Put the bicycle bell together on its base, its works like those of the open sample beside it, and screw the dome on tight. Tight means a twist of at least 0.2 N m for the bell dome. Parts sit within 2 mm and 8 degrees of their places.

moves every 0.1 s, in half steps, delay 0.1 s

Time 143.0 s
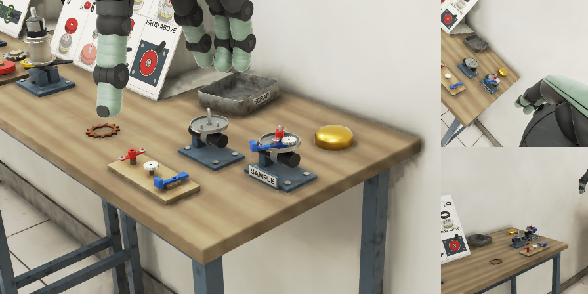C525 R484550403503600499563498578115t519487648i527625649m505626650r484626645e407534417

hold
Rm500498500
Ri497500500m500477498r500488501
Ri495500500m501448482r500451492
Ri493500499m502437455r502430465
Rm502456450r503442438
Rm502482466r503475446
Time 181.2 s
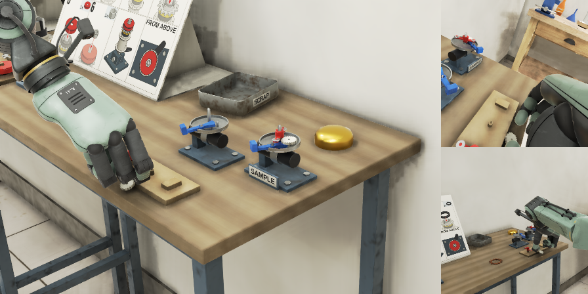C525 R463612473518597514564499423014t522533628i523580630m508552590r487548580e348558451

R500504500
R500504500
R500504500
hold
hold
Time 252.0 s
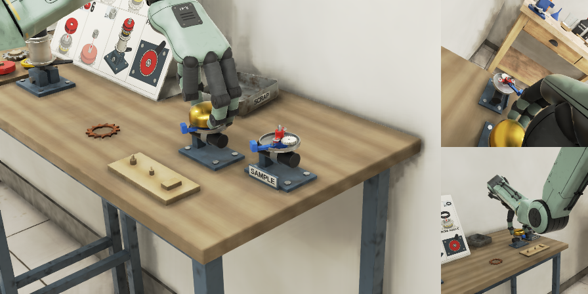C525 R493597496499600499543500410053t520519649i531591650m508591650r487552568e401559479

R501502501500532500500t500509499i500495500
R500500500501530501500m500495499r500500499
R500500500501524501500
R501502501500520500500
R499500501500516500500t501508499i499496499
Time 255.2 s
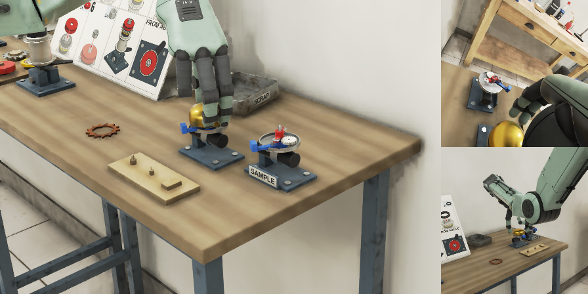C525 R493596496497600498525498403068t520513649i530599650m508599650r487549580e407554483

R499500499500450500500
R500500497500440500500
R500500500501430499500
R500500500501424499500
R499500499501422499500
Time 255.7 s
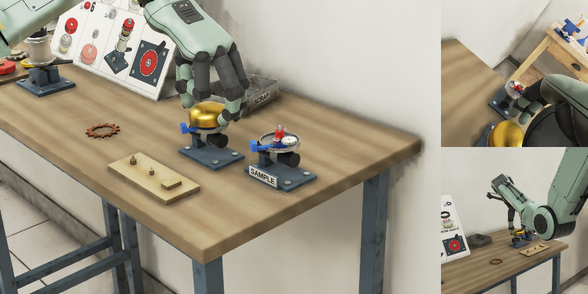C525 R492596497499600497574499433068t520513649i530599650m508599650r487549580e395563475

R499500499501424499500
R500500500501428499500
R500502500501430499500
R500502500501432499500
R500500500501434499500
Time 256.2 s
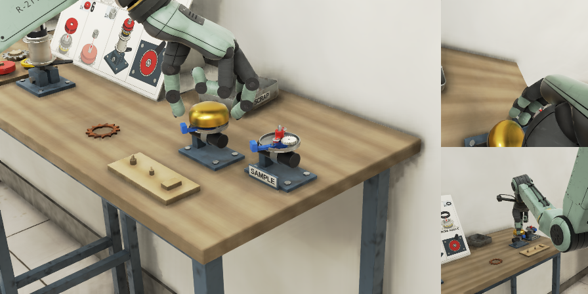C525 R491596496501600496600498498068t520513649i530599650m508599650r487549580e386569465

R500500500501434501500
R500500500501434501500
R500500500503434500500
R500500500503434500500
R500500500501432501500
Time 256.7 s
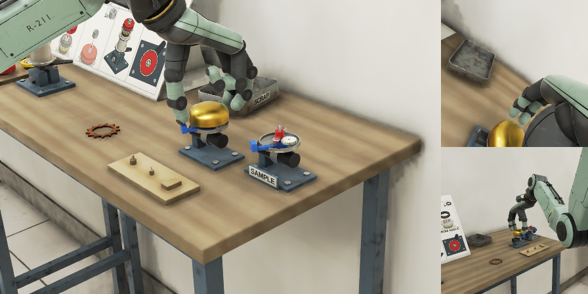C525 R491596496504600498581498558068t520513649i530599650m508599650r487549580e389568459

R500500500500428503500
R500500500500424503500
R501500499503422503500
R501500499503422503500
R500498500500422503500
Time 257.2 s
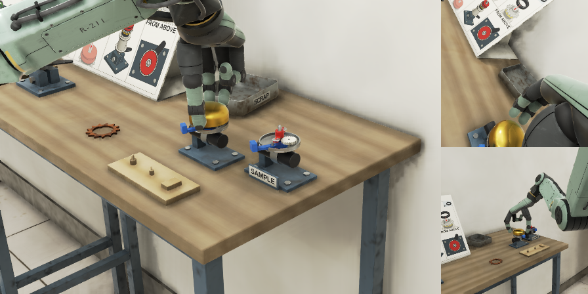C525 R491596495504600501522498597068t520513649i530599650m508599650r487549580e405561457

R499498501500428503500
R499498501500436503500t500502500i500498500m500499500
R500498500500446503500t500504500m500498500
R500496500500456500500t500501500i500499500
R500498500500466500500t500501500m500499500
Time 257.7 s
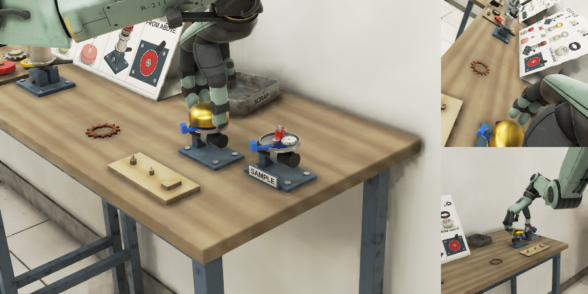C525 R492596494502600503461498592064t520515649i530598650m508598650r487549580e423547460

R500498500499476501500t500504500i500497500m500498500r500500499
R500498500t500501500i500499500r500499500
R499500501500498500500t500502500i500499500r500499500
Rt500499500r500500501
Rt500501500i500498500m500498500
Rt500504500i500495500m500495500
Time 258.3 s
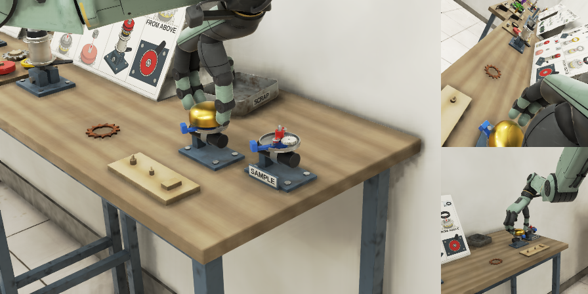C525 R492596494502600503448498585060t520517649i530596650m508596650r487548580e428542461

Rm500495500
Rt500504500i500496500m500496500
Ri501500500m500500499r500500499
Rt500506499i500499500m500499499r500500497
Rr500500496
Rt500507499i500497500m500496500r500500496
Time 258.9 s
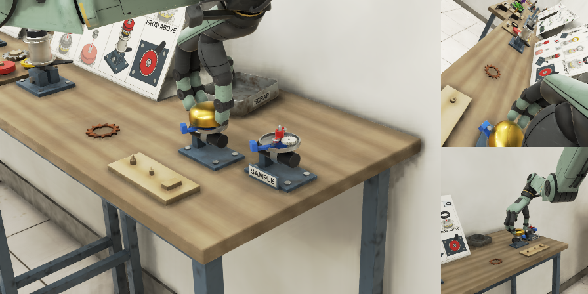C525 R492596494502600503448498586053t520520649i531592650m508592649r487548579e428542461

Rr500500496
Ri500496499r500501497
Rt500507499m500496499r500501498
R500500500r500501498
R500500500500508500500
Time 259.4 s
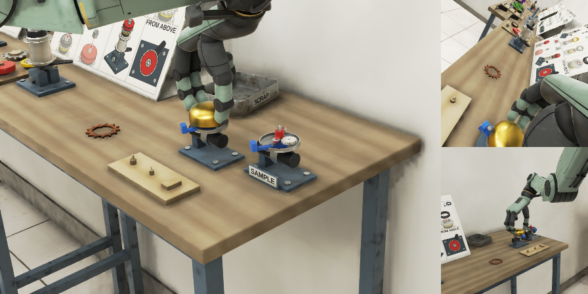C525 R492596494502600503448498586051t520521649i531590650m508591650r487549573e428542461

R500500500500516500500
R500500500500526500500
R500500500500534500500
R500500500500540500500
R500502500500548500500
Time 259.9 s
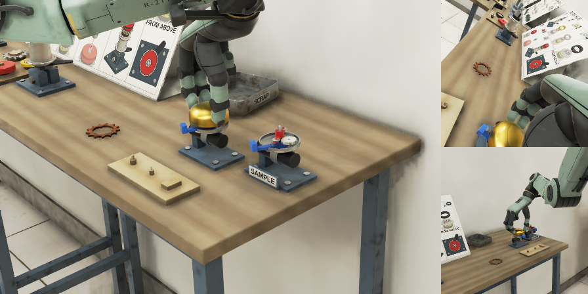C525 R491596494502600503465498594050t519521648i531590649m508590650r487550572e423547460

R500502500500556500500
R500502500500562500500
R500502500500568500500
R500502500501572499500
R499502501500572497500
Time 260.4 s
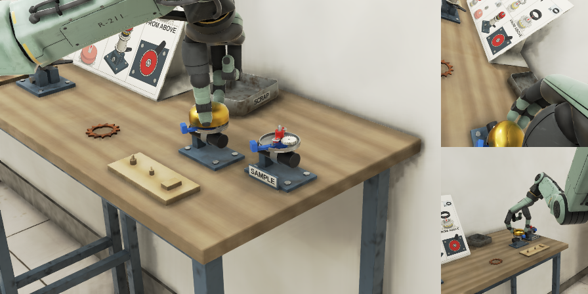C525 R491596495503600501521499598049t519521648i531590649m508590650r487550572e408558457

R499500501499572499500t502506499i499498500
R500502500500572500500
R500502500500572500500
R499502501499570499500t501506500m500496499
R499502501499568499500
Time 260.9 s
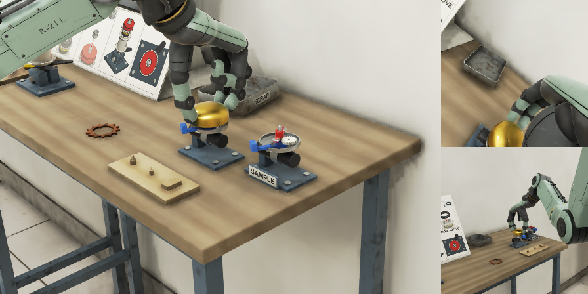C525 R491596496502600500579498561049t520522648i531590650m508590649r487550572e392567459

R499502501497566500500
R500504500497566500500
R500504500497566500500r500501499
R499504501497568500500r500501498
R499504501499570501500t501504500
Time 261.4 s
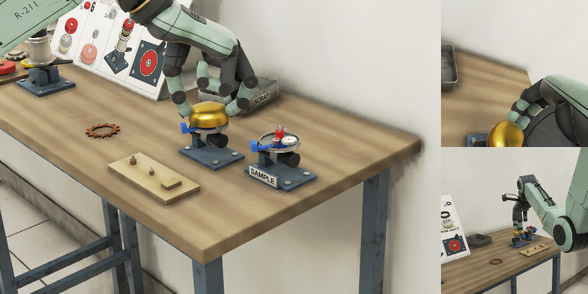C525 R491596496502600498600498501049t520522649i530590650m508590649r487550572e386569463

R500502500499572501500m500497500
R500504500497572500500t501503500r500500501
R499504501497572500500i500499500r500499502
R499504501499572501500t501503499m500498499
R499504501497568503500t501502499r500499502
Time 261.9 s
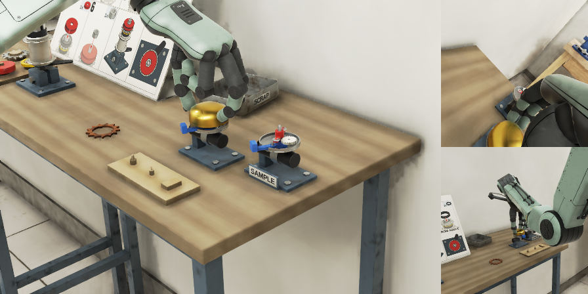C525 R492596496500600498578498437049t520522649i531589650m508590650r487550571e392565472

R500504500497562503500t501501500i500500501m500499500r500499503
R499502501499554501500t501504500i500499500m500498500
R499502501500546503500t501507500i500498500m500497500r500501500
R500502500500540503500r500501498
R500502500499532501500i499497499m500496499r500501497
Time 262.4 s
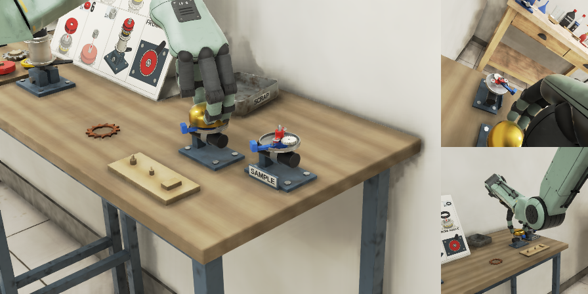C525 R493596496499600498532499405049t520522649i531590650m508590650r487549574e404557481

R500504500499524501500t501504500
R500502500500514503500t501503500i500499500m500498500
R500502500500506503500t501502500r500499501
Rr500499503
hold
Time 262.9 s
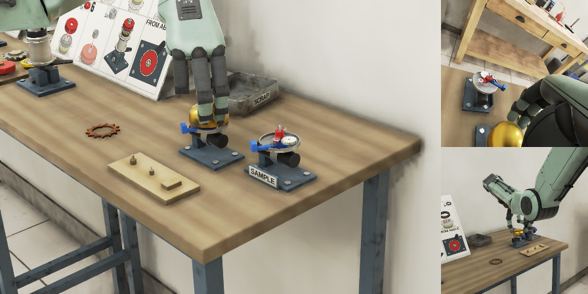C525 R493596496497600498512498401049t520522649i531590650m508590650r487550572e409552484

Rt500502500r500500503
Rt500501500i500499500m500499500r500500501
Rt500501500i499500500m500499500r500500498
Rt500499500i500501500m500501500
hold
Rt500499500i500502500m500502500
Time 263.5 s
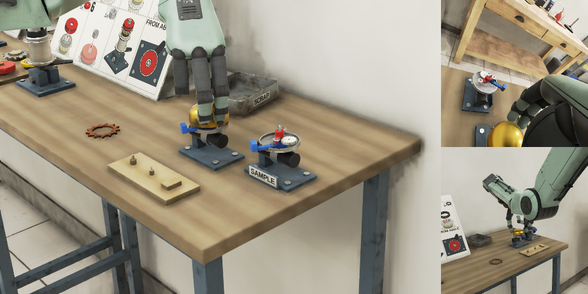C525 R493596496497600498512498401051t519521649i531590650m508591650r487549573e409552484

Rt500498500i500502500m500502500
Rt500494500i500506500m500506500r500500501
Rt500492500i500507500m500507500r500500504
Rt500494500i500505500m500505500r500499505
Rt500498500r500499505
hold
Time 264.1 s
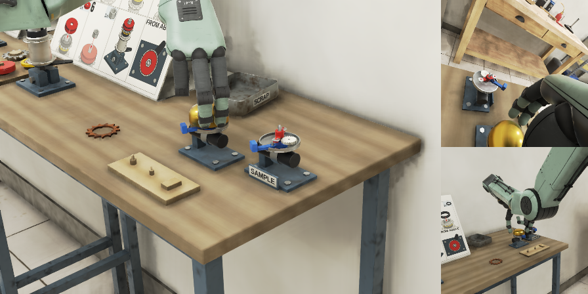C525 R493596496497600498512498401066t519513649i531598650m508598650r487549576e409552484

Rt500501500
R500500500500494500500r500500501
R500500500500484500500
R499500501500474500500
R499500501500466500500
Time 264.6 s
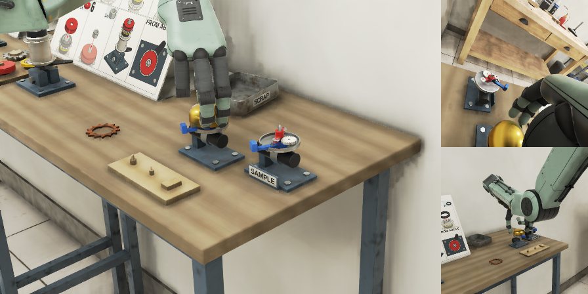C525 R493596496497600498518498402066t519514649i531598650m508598650r487548579e408553483

R500500500500454500500
R501500499501444499500
R499500499501436499500
R499500499501426499500
R500500500500422497500
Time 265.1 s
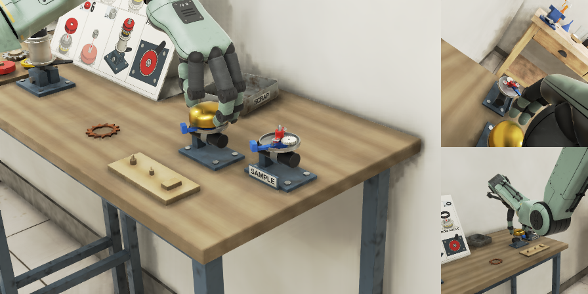C525 R493596497498600497562499421066t519514649i531598650m508598650r487548580e397562476

R500500500500424497500
R500500500501426499500
R500502500501428499500
R500502500501430499500
R499500499501432501500
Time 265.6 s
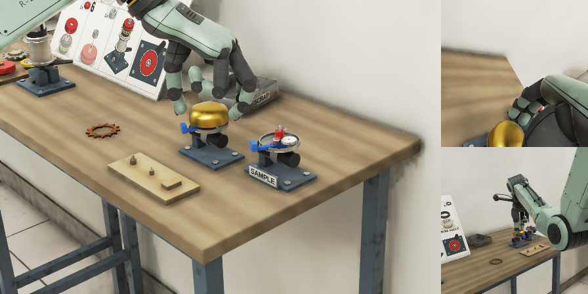C525 R492596497501600496599498483066t519514649i531598650m508598650r487548580e386568466

R500500500501434501500
R500502500503434500500
R501500499503434500500
R501500499501434501500
R500500500501432501500
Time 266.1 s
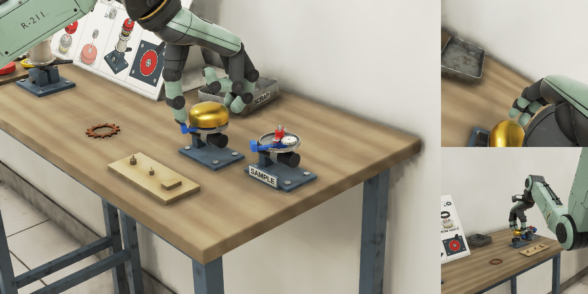C525 R491596496503600497588498547066t519514649i531598650m508598650r487548580e388568460

R500500500501430501500
R500500500501426501500
R500500500501424501500
R501498499503422503500
R501498499501420504500
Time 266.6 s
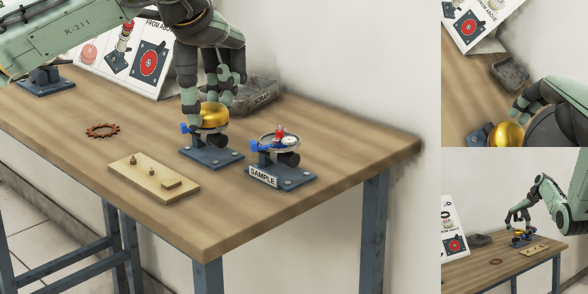C525 R491596495505600500538498593066t519514649i531598650m508598650r487548580e402562457

R500498500500424503500
R500498500500432503500
R499498501500440503500t500502500i500499500m500499500
R499498501500450500500t500506500i500497500m500497500r500501498
R501498501500462500500t500503500r500501500
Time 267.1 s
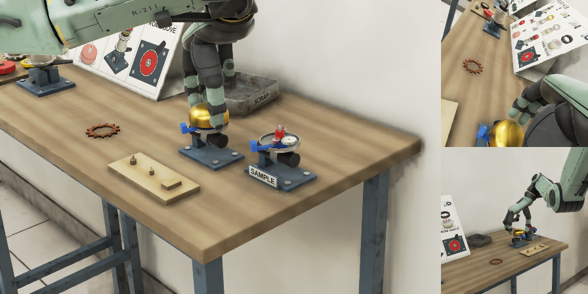C525 R491596494503600503470498595065t519514649i531598650m508598650r487548580e422548459

R500500500499472501500t500503500
R499500499499482501500t500499500r500500501
hold
hold
R500500500500500500500t500502500i500498500m500498500
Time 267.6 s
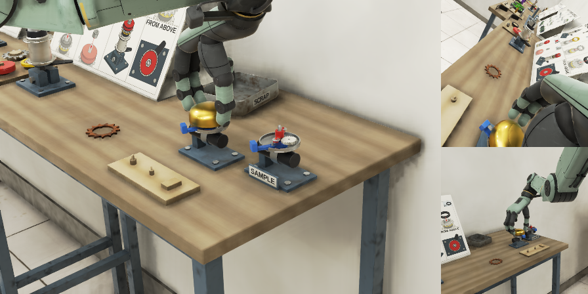C525 R492596494502600503448498585059t519517649i531596650m508596650r487549579e428542461

Rt500505500i500495500m500495500
Ri500495500m500495500
Rt500501500i500499500m500500499
Rt500504499i499498499m500499499r500500499
Rt501508498i499497499m500497499r500500496
R500500500500502500500t501510499i499495500m500496500
R499500501500508500500t500504500i500498500m500498500r500500496
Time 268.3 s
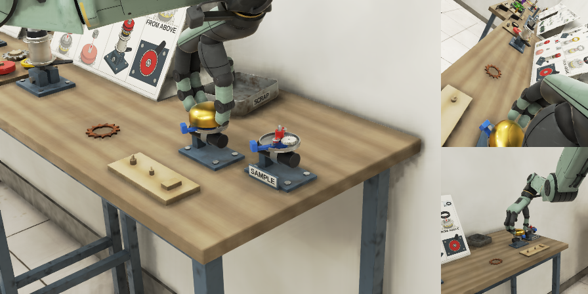C525 R492596494502600503448498585053t519520648i530592650m508592649r487549578e428541461

R499500501500518500500t500505500i500496500m500497500r500500497
R500500500500528500500r500500497
R500500500500536500500t501507499r500501498
R500500500500546500500i500496499m500497499
R500502500500554500500
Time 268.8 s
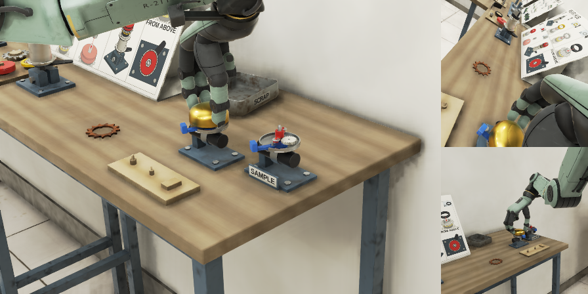C525 R491596494502600502467499594051t519521649i531591650m508591650r487549573e423547460

R499502501500562500500
R499502501501570499500
R500502500501576499500
R500502500500576500500
R499502501500576500500
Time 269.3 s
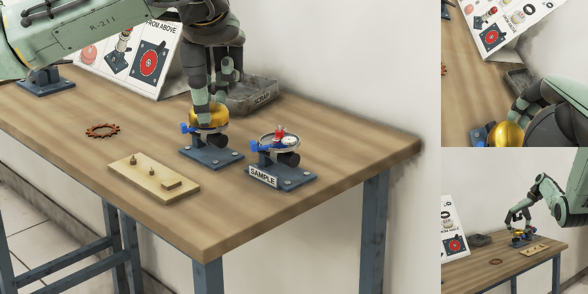C525 R491596495503600501529498596050t519521648i531590649m508590649r487550572e406560457

R499502501499574499500
R499502501499572499500t503507500i499497500
R499502501499572499500
R499502501499570499500
R499502501499568499500
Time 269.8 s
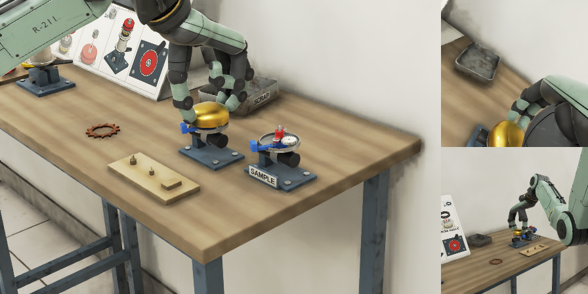C525 R491596496503600499585499553049t519522649i531590650m508590649r487550572e390568459

R499504501500566500500
R500504503500566500500
R500504503497568500500m500497500
R501504501497570500500r500500499
R501504501499570501500
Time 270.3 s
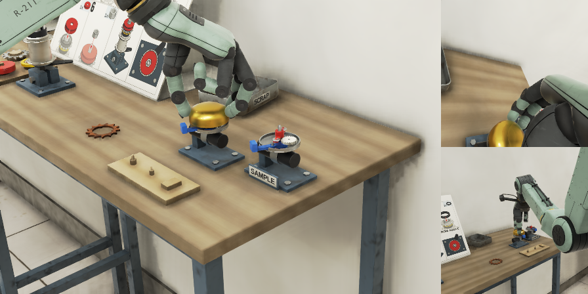C525 R491596496502600498600498491049t519522649i531591650m508590649r487550572e385569464

R500504503499572501500
R500504503497576503500
R501504501497576503500r500501499
R501504501499574501500t502506499m500498500
R500504503499566501500
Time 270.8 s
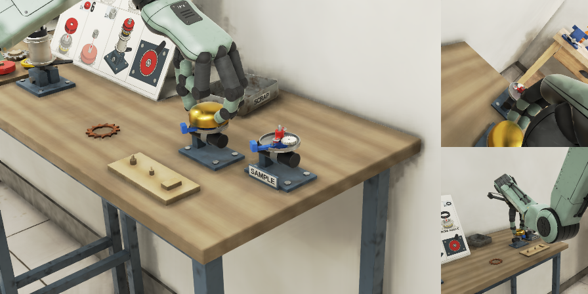C525 R492596496499600498569499428049t519522649i531590650m508589649r487550571e394563474

R500502503497558503500t502505499
R501502501497550503500t502506500
R501504501499540501500
R500502500500530503500
R500502500500524503500t503506499
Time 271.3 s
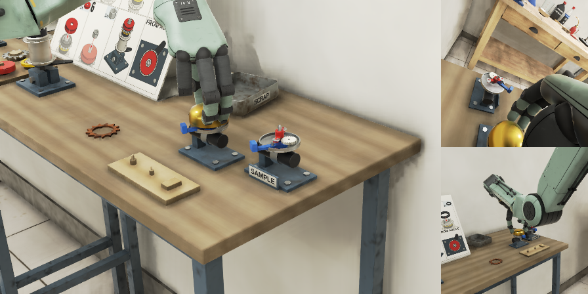C525 R493596496499600498524498403049t519522649i531590650m508590650r487551570e406555482

Rt502505499
R500504500500504500500t502504499i500498500
Rr500499501
Rt502506499i500497499
Rt501505500i500497500r499500500
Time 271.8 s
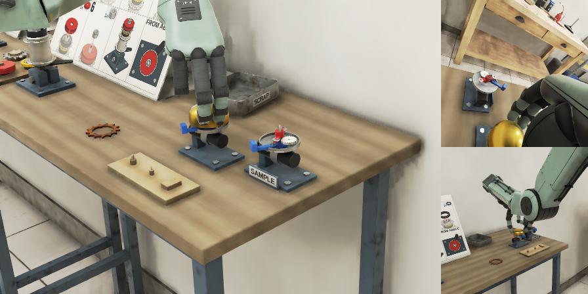C525 R493596496498600498512498401049t520522649i531590650m508589650r487550571e409552484

R501502501t500502500i500499500m500499500r500501499
Rt500499500i500501500m500501500
hold
Rt500499500i500501500m500501500
Rt500499500i500502500m500502500
R500502500t500497500i500503500m500503500
Rt501493500i500507500m500508500r500499503
Ri500505500r500498505
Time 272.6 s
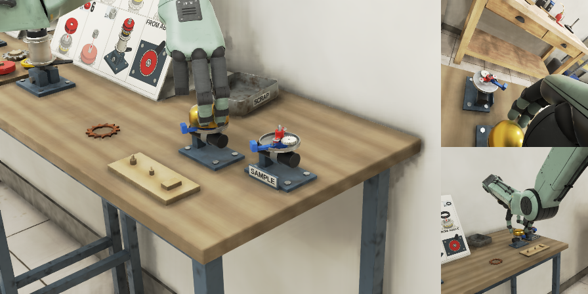C525 R493596496498600498512498401056t519519649i531594650m508593649r487551570e409552484

Rt500496500r500499506
Rm500501500r500499506
hold
hold
R500498500500490500500r500500501
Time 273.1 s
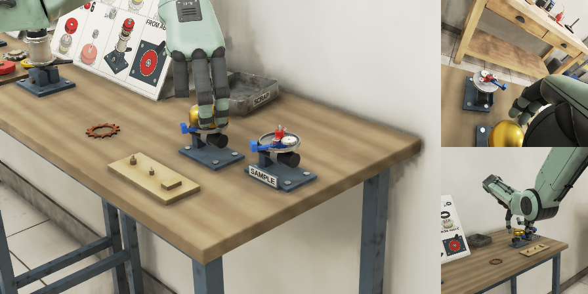C525 R493596496498600498513498401066t520513649i531598650m508599649r487549579e409552484

R500498500500480500500t500501500
R499498501500470500500
R497500500500460500500
R500500500500450500500
R501500499500442500500
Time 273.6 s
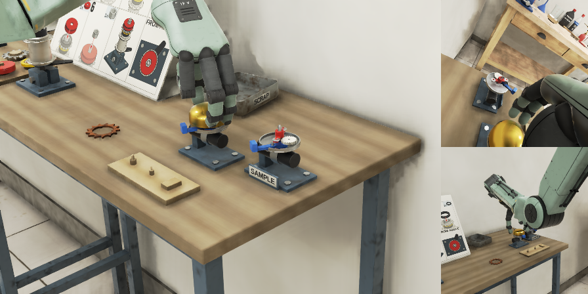C525 R493596497498600497540498408065t520514649i531598650m508599649r487549579e403557481

R500500497500432500500
R499502499500424500500
R499502501501422499500
R500500500501424499500
R500500500501426499500
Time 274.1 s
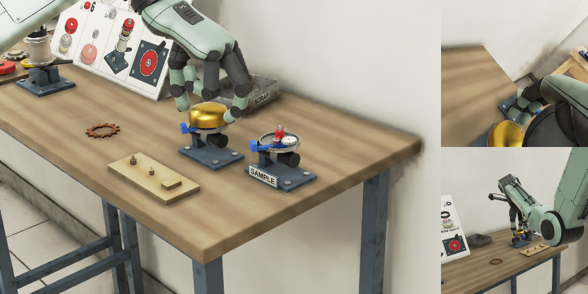C525 R492596497499600496589499455065t520514649i531598650m508599649r487549579e390566471

R500502500501430499500
R499500499503432500500
R500500500503432500500
R500500500503434500500
R500502500503434500500
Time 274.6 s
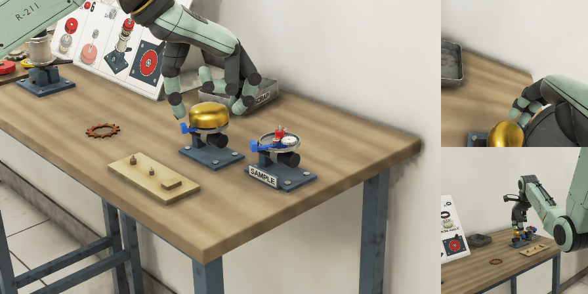C525 R491596496502600497598499521065t520514649i531598650m508599649r487549579e386569462

R500500500503434500500
R500500500501434501500
R500500500501430501500
R500500500501428501500
R500500500501426501500
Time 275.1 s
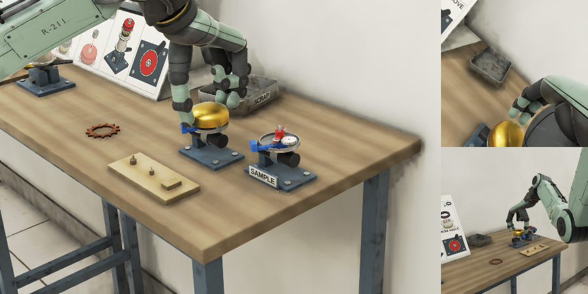C525 R491596495504600499564498577065t520514649i531598650m508599649r487549579e394566458

R500500500501422501500
R501500499500420503500
R501498499500420503500
R500498500500428503500
R499498501500436503500t500501500i500499500m500499500
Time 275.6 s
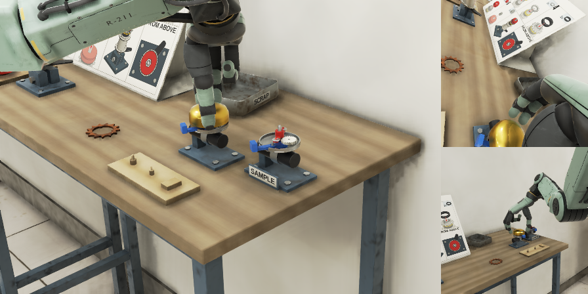C525 R491596494504600502494499600065t520514649i531598650m508599649r487549579e413555457

R499496501500444503500
R499496501500454503500i500498500
R500500500500466500500t500501500i500499500
R500502500500476500500t500505500i499498500m500498500r500500499
R500500500499486501500t500502500i500499500r500500501
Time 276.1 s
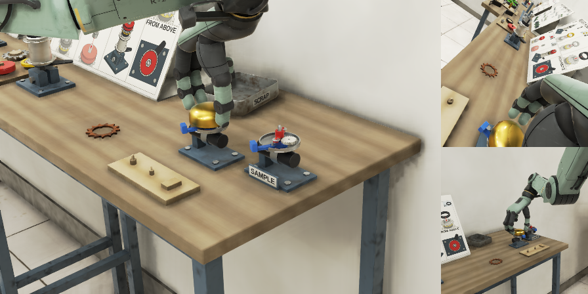C525 R492597494502600503451498587063t520515649i531596650m508598649r487549579e426544461

Rt500503500i500498500r500499500
Rt500499500i500500501r500500501
Rt500501500i500499500m500499500
Rt500504500i500496500m500496500
Ri500494499m500495500
Rt500504500i500496500m500496500
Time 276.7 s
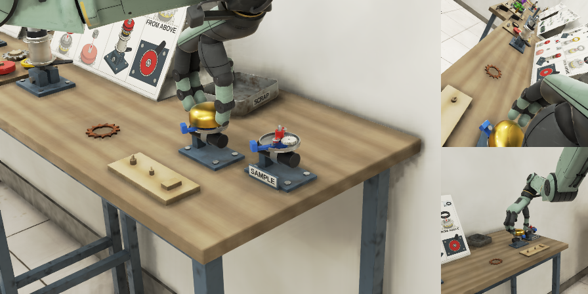C525 R492596494502600503448499585055t520519649i531593650m508594649r487549580e428541462

Rt500502500i500499500m500501500
Rt500505499i500498500m500499500r500500498
Rt500506500r500500496
R500500500500508500500t500507499i499496499m500497499
R499500501500518500500r500500496
R499500501500528500500t501507499m500497500r500500497
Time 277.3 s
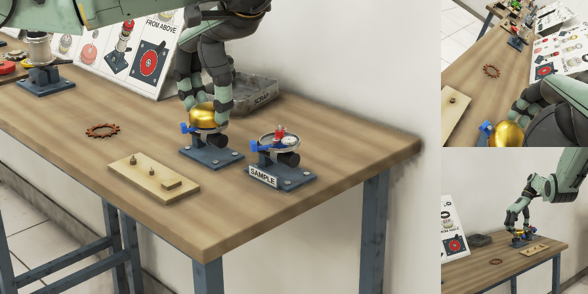C525 R492596494502600503452499588052t519521649i531591650m508592649r487549576e427542461

R500500500501536499500m500498500r500501497
R500500500501544499500i500497500
R500502500500552500500
R500502500500562500500
R499502501500570500500
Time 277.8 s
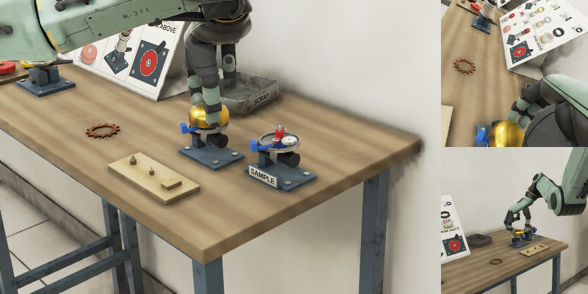C525 R491596494503600502492499600050t519521649i531590650m508591649r487550573e418551458

R499502501500574500500
R500502500500576500500
R500504503499576499500
R500504503499576499500
R500502500499572499500
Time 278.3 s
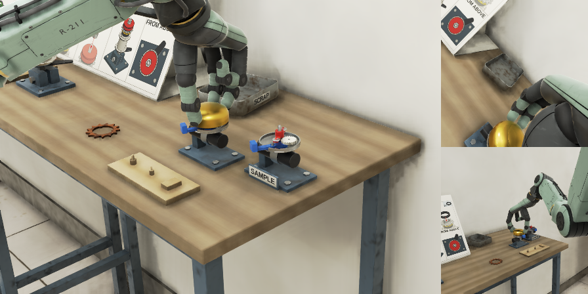C525 R491596495503600500560499580050t519521648i531590650m508590649r487550573e399564457

R499502501499568499500
R499504501499568499500
R500504500499568499500
R500504500499568499500
R501504501497568500500
